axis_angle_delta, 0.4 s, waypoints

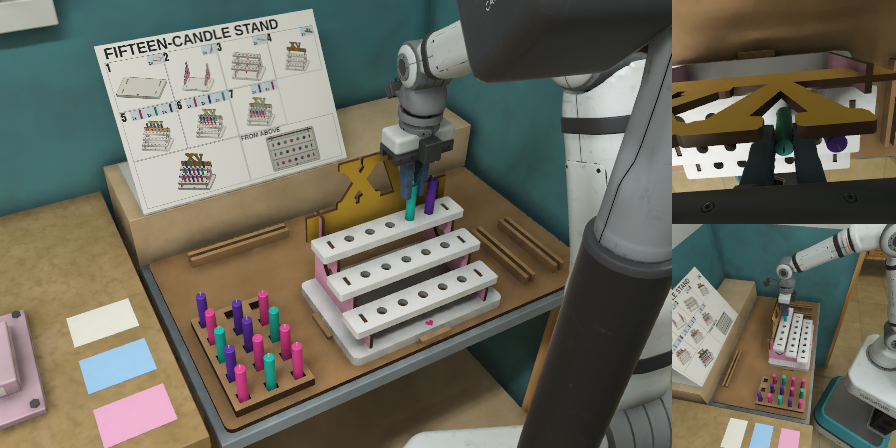R 538 131 1001, 1 0 -100, 40 -91 0, 14. Base. Camera -337 339 1609, 79 -7 -61, -8 -100 1

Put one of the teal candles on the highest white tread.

position: 0.0 0.0 -0.1; rotation: 0.84 0.13 0.53 0.3; gripper: 2.9
base: 0.0 0.0 0.0
